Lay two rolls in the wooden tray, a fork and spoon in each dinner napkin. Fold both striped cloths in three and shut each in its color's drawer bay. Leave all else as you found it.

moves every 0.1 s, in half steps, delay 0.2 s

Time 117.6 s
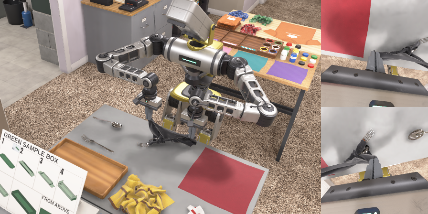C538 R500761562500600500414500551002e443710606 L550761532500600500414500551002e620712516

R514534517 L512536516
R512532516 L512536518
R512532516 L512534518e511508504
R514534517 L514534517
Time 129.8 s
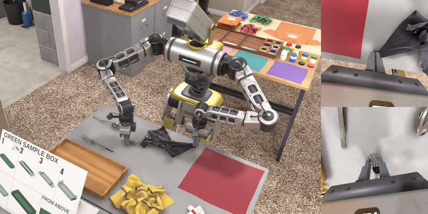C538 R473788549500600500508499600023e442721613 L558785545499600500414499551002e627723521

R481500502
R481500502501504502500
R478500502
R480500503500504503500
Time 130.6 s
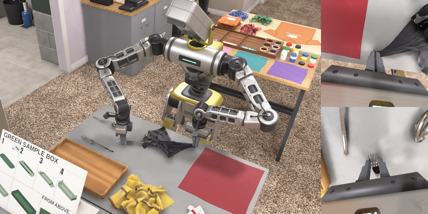C538 R468788549501600500510499599023e441720615 L558785545498600500414498551003e627723521

R504500499500500503500
hold
hold
hold
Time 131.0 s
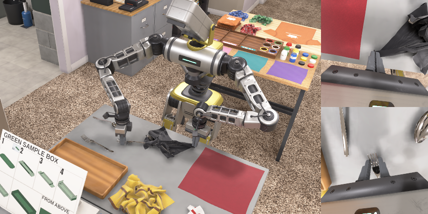C538 R469789549501600500511500599023e441721615 L558785545498600500414498551002e627723521

hold
hold
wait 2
R497500500501502502500
R494500499
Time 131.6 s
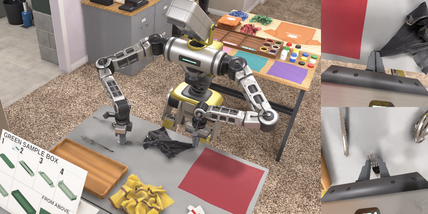C538 R468789549500600500511500599023e441721615 L558785545498600500414498551002e627723521

R493498501
R493498501
R493498501
R490498500
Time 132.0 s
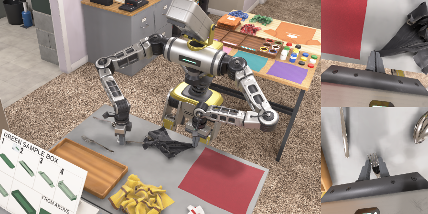C538 R468788549500600501512499599023e441720615 L558785545498600500414498551002e627723521

hold
R491498502
R491498502
R490498500
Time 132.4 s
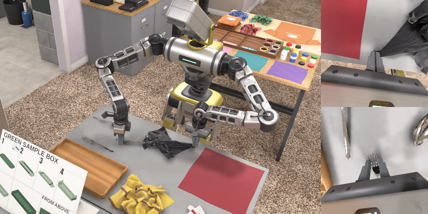C538 R466788550500600501512499599023e440720615 L558785545498600500414498551002e627723521

R490498500
R490498500
R488498501
R488498501
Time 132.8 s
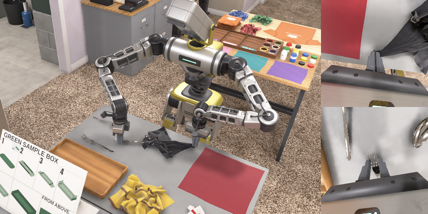C538 R465788550500600501512499599023e440720616 L557785544497600500414498551002e627723521

R488498501
R493498501
R496498501
R493498501
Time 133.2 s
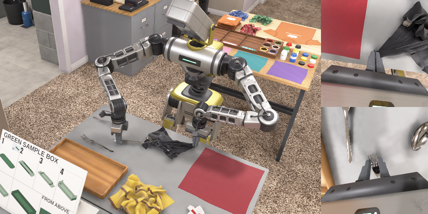C538 R463788550500600501512499599023e439719617 L558785545498600500414498551002e627723521

R493498501
R494498502
R494498502
R494498502
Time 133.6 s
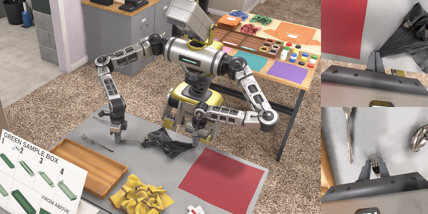C538 R462787550500600501512499599023e439719617 L558785545498600500414498551002e627723521

R493500501
R496500501
hold
hold
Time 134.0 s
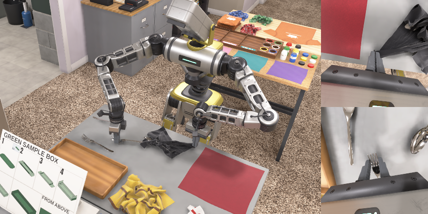C538 R461787551500600501512499599023e439719618 L558785545498600500414498551002e627723521

hold
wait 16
R496500501500502500500
R491500502
R490500503500504500500
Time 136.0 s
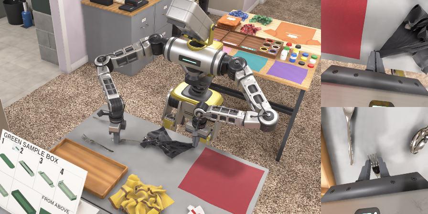C538 R461787551500600501512499599023e439719618 L558785545498600500414498551002e627723521

R491500502
R491500502
R490500503500502500500
R490498503500504500500
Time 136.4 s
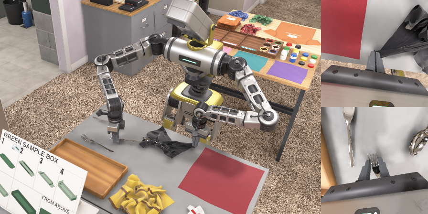C538 R459787551500600501514499599023e438719619 L557785545498600500414498551002e627723521

R490498503
R487498503498504501500
R488500501
R490500503500504500500
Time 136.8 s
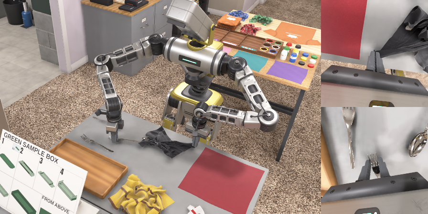C538 R458787552500600501516499599023e438719620 L557785544498600500414498551002e627723521

R490498503
R487498503501504502500
R490500503
R492500503500502500500
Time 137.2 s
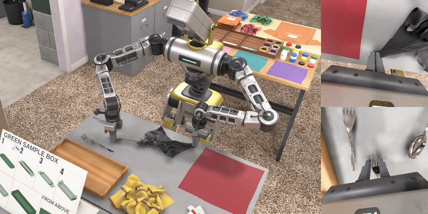C538 R455787552500600500518500598023e438718621 L558785545498600500414498551002e627723521

R492500503
R492500503500504500500
R491498502
R491498502500502500500
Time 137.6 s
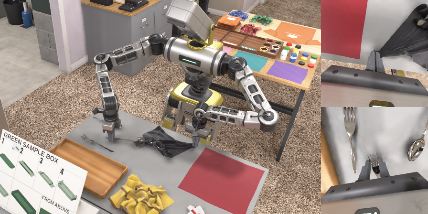C538 R454787553500600501519499598023e437718622 L558785545498600500414498551002e627723521

R491498502499502498500
R494500502499502498500
R494500502500502500500
hold
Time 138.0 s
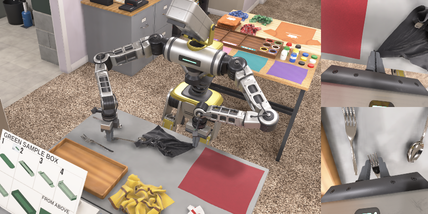C538 R452787553500600500522500598023e437718623 L558785545498600500414498551002e627723521

hold
hold
hold
R498500501
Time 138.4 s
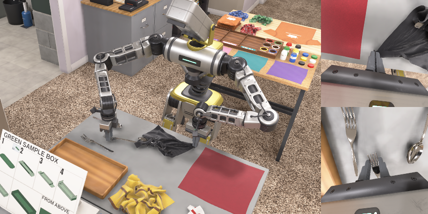C538 R451787554500600500522500597023e437718623 L558785545498600500414498551002e627723521

R494500502500502500500
R491498505
R491498505
R491500505
R489500506500502500500
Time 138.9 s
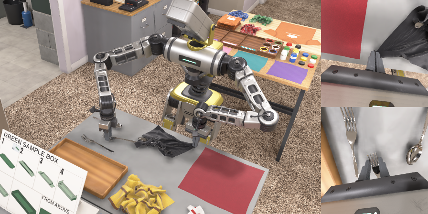C538 R449786554500600500523500597023e436718624 L558785545498600500414498551002e627723521

R489500506
R492500506
R492500506
R491500505500502500500
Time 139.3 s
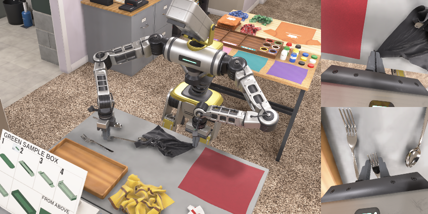C538 R447787556500600500524500597023e436717625 L558785545498600500414498551002e627723521

R491500505
R491500505
R491498505
R491498505500502500500
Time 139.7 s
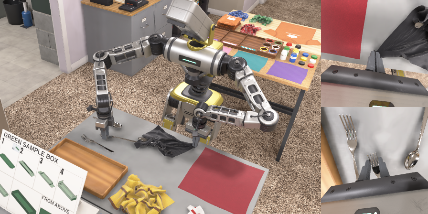C538 R445787557500600501525500597023e436717627 L558785545498600500414498551002e627723521

R492500506
R492500506
R491500505500502500500
R489498506
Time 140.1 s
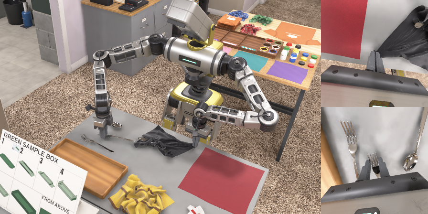C538 R444786558500600500526500597023e435717628 L558785545498600500414498551002e627723521

R489498506
R491500505
R491500505500502500500
R492500506
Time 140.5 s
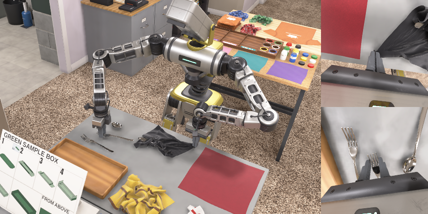C538 R441786559500600500527500596023e435716629 L558785545498600500414498551002e627723521

R492498506
R491500505
R491500505500502500500
R489500506
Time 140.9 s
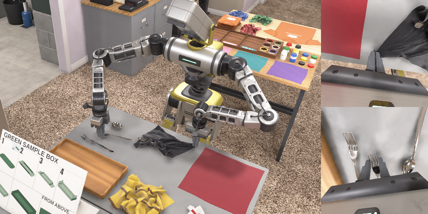C538 R439786560500600500528500596023e435716631 L558785545498600500414498551002e627723521

R491500505
R491500505
R492500506500502500500
R492500506
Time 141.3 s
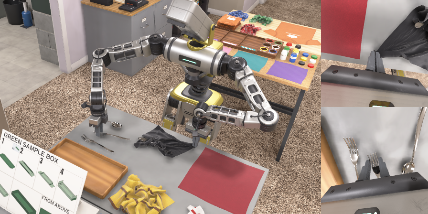C538 R437786561500600500528500596023e434716632 L558785545498600500414498551002e627723521

R494500502
R496498501
hold
hold
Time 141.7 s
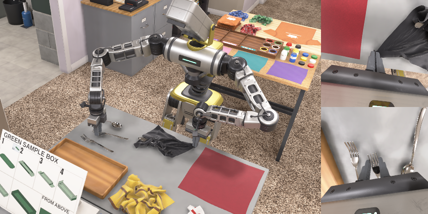C538 R436786562500600500529500596023e434716632 L558785545498600500414498551002e627723521

hold
R495500504500506500500
R491500507500512500500
R484502512500518500500
R481502515500522500500
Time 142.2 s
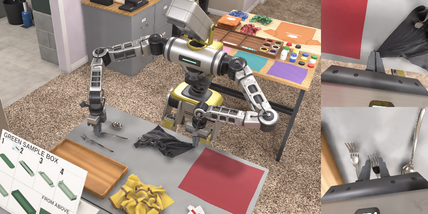C538 R435786563500600500532500595023e434716633 L558785545498600500414498551002e627723521

R478506515500522500500
R480510513500520500500
R491512507500512500500
R498512501
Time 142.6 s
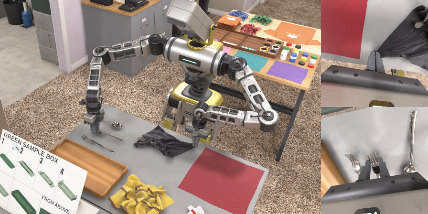C538 R431787566500600501547500588023e434716636 L558785545498600500414498551002e627723521

R500508500500500500500
hold
hold
R500500500500500500515
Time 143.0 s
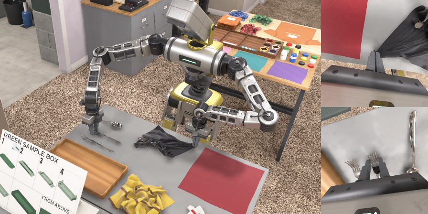C538 R430789566500600501550500587023e434716636 L558785545498600500414498551002e627723521

R500500500500500500513
hold
hold
hold
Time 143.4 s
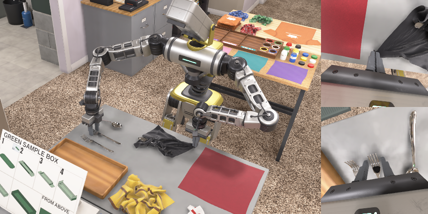C538 R430789566500600501550500587036e434716636 L558785545498600500414498551002e627723521

hold
R500484500
R503466500
R504448499
R512438499500500500504
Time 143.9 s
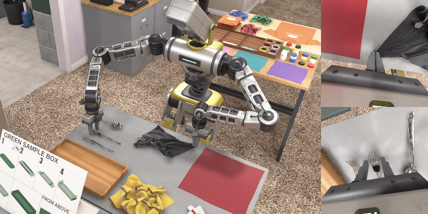C538 R430786567500600500550500587036e433715637 L558785545498600500414498551002e627723521

R535448493
R558468487500500500503
R569480484
R572486484502500499504
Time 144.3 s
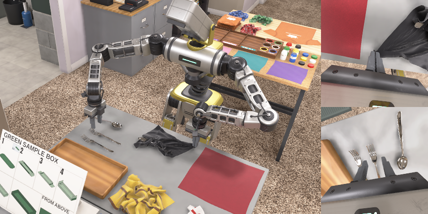C538 R438775565500600500550500587043e433712636 L558785545498600500414498551002e627723521

R573490486e503496472
R573490486500500500503
R573492486
R573496489
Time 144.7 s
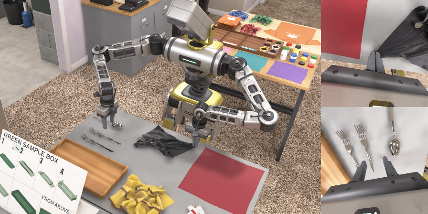C538 R454772562499600500550500587050e434712631 L558785545498600500414498551002e627723521

R572498491
R573500493500502500504
R575502495500504500500
R574504497
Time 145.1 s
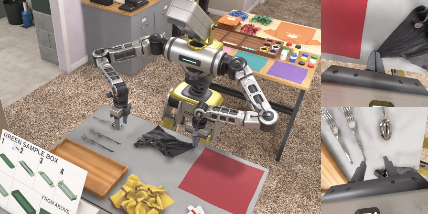C538 R470771559499600500551500586054e436714623 L558785545498600500414498551002e627723521

R573508499499504498500
R570510498499506498500
R558508500
R541506501502502499505
